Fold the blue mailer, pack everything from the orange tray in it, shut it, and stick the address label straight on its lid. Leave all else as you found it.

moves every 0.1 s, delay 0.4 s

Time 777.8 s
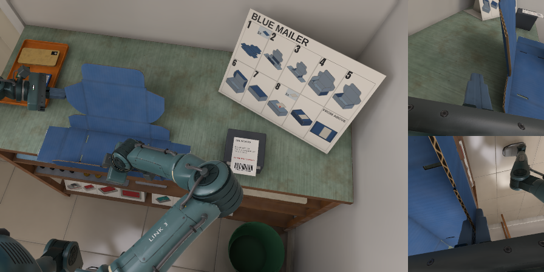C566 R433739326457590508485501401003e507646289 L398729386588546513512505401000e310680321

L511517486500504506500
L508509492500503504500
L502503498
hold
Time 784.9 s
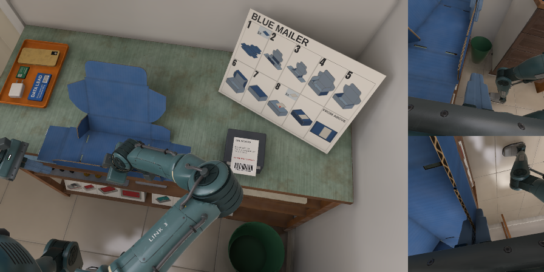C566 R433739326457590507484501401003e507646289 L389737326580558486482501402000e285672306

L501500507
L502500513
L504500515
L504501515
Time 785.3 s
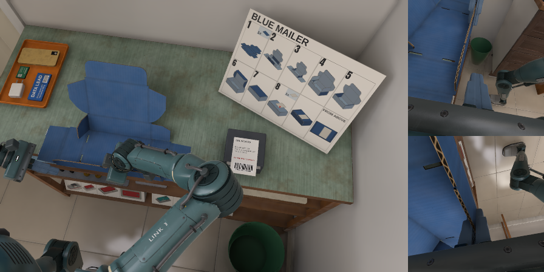C566 R433739326457590507484501401003e507646289 L392738325580558486482500402000e286672307

L504501516
L504500515
L505501515
L506501515500500500500
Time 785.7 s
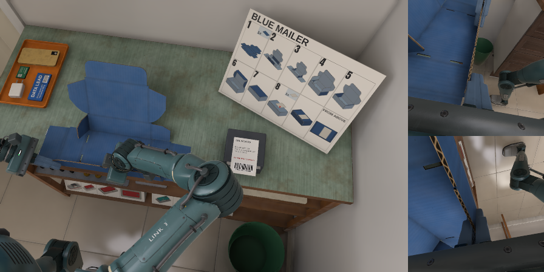C566 R433739326457590507484501401003e507646289 L393738331580558486482500402000e289673309

L508500514
L510500512
L511500510500501500500
L512500508
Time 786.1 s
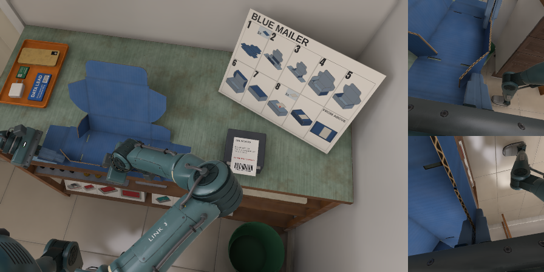C566 R433739326457590508484501401003e507646289 L395738338580558485482500402000e292675311

L513500506
L514500503500501500500
L515500500
L515501498500501500500
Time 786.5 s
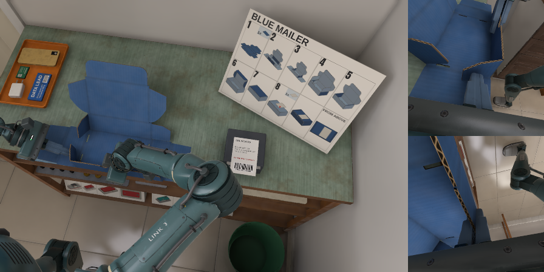C566 R433739326457590508484501401003e507646289 L400738342580557484481500402000e297676315

L515501497500502500500
L514501496500502500500
L513500493500502500500e509498507
L512500491500503500500
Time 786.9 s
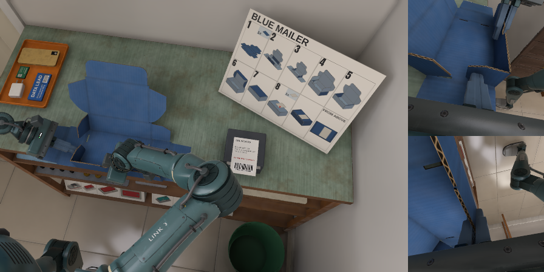C566 R433739326457590508484501401003e507646289 L406738342580557483479500402000e302677317

L511500490500503500500
L509501489500503500500
L506501493
L502500497500501500500
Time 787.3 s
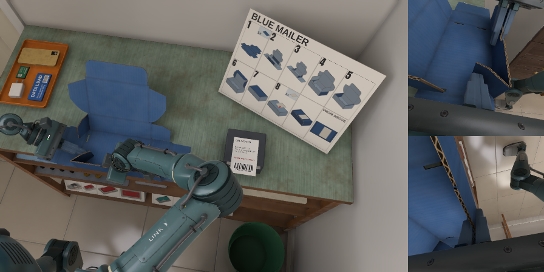C566 R433739326457590508484501401003e508646289 L411738340579558480475500403000e306677320

L500500500
hold
hold
hold
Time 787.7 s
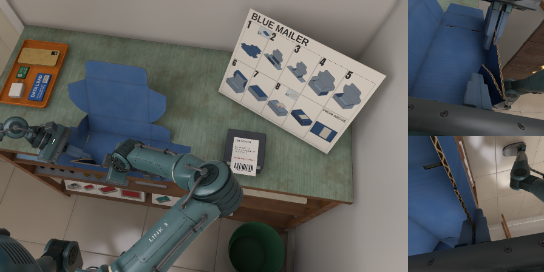C566 R433739326457590508484501401003e508646289 L414738337579558478473500404000e308678321

L492500507500496500500
L483500513500491500500
L478499513500490500500
L478498510500491500500
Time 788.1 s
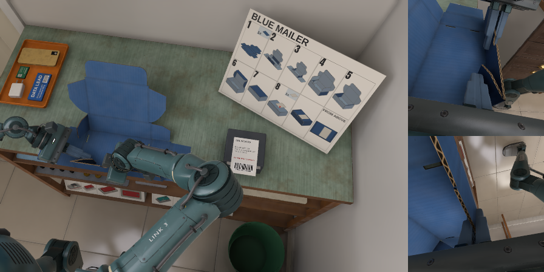C566 R433739326457590508484501401003e508646289 L414738337579558478472500404000e308678321

L477497508500491500500
L476497505500491500500
L477497502500490500500
L478498499500488499500
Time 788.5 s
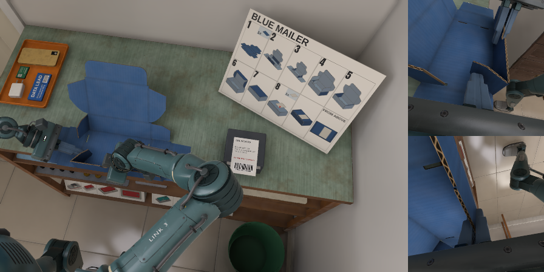C566 R433739326457590508484501401003e508646288 L406738342581558488486500401000e300676317

L481498497500486499500
L484499495500485499500
L489498495501486498500
L491499494501487497500
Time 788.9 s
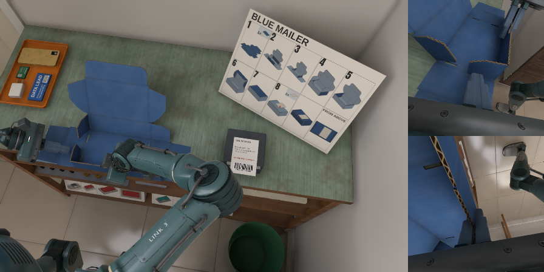C566 R433739326457590508484501401003e508646289 L395736343582557502502501400000e290672311

L491499492501487497500e506470513
L490499492501486498500
L490501492500485498500e501493502
L492502492501485498500e497506496
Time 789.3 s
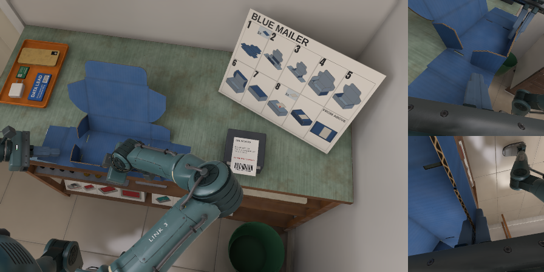C566 R433739326457590508484501401003e508646288 L390736340581555520523501403000e287662311

L494503491501485498500e496513494
L496503492501485498500e497517494
L497505492501485498500e499521494
L498505492502486498500e501524494
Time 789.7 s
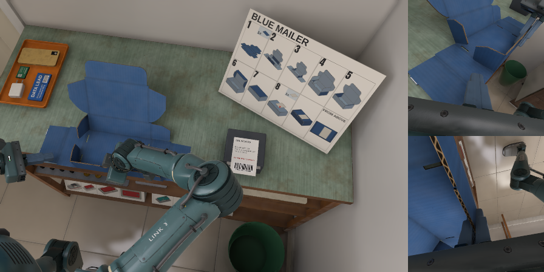C566 R433739326457590508484501401003e507646289 L386736336577551538544501410000e287658313

L500506491502486498500e504528494
L501508491502485498500
L502510492502485497500
L504512493502485497500
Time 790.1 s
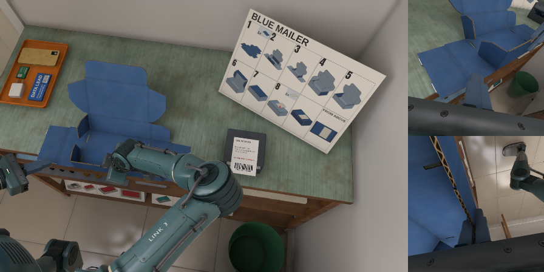C566 R433739326457590508484501401003e507646289 L385737332568548555563501422000e287667310

L503515494502485498500
L503516497502485499500
L504517503501487500500
L505518508500489500500
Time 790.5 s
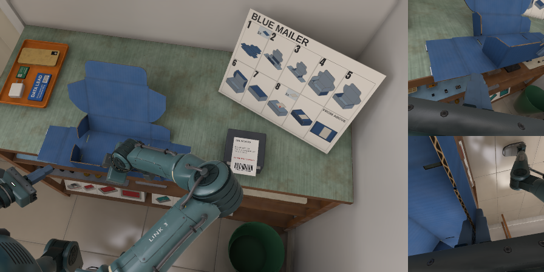C566 R433739326457590508484501401003e508646289 L385742329555544571579500438000e293680309

L503513508500492500500
hold
hold
L501500510
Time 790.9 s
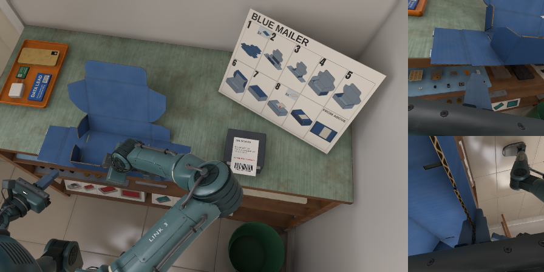C566 R433739326457590508484501401003e508646289 L387749330540542581589500455000e302691309

L501500518
L501498514
L500495506
L500493501
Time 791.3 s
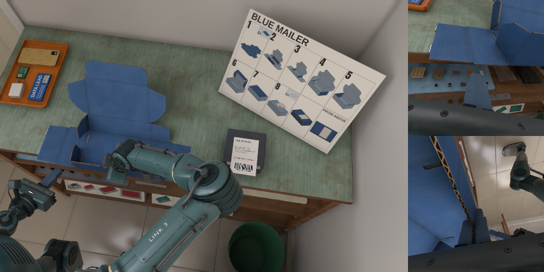C566 R433739326457590508484501401003e508646289 L388750332538543582591501458000e304692309

L500492500
L501491500
L502491501
L502492501
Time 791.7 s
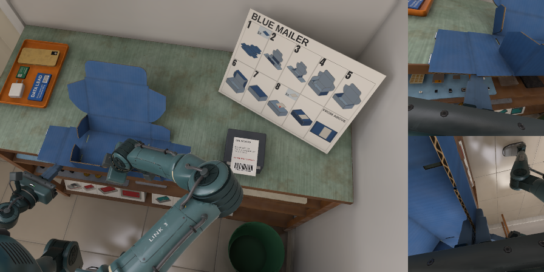C566 R433739326457590508484501401003e508646289 L388748336538543582591501458000e303690310

L502492500
L503492500
L504492500
L505493500499500500500e505497505
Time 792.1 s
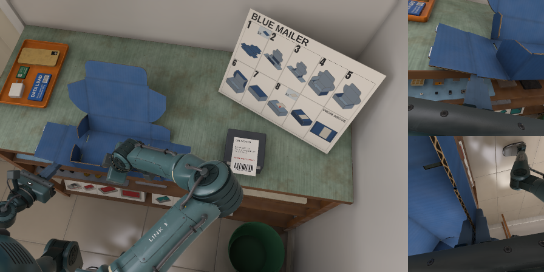C566 R433739326457590508484501401003e508646289 L388745336538543582591501458000e302689311

L506493501
L506493501498500500500
L506494501498500501500
L504496502
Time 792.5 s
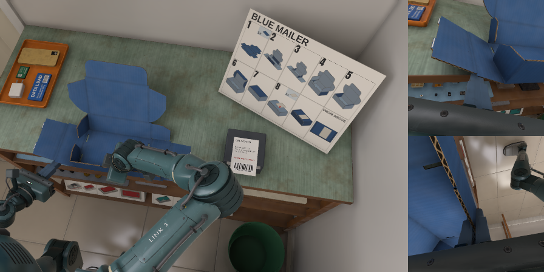C566 R433739326457590509484502401003e508646288 L389742336537543582591501458000e303688312

hold
L501500501
hold
L501500501
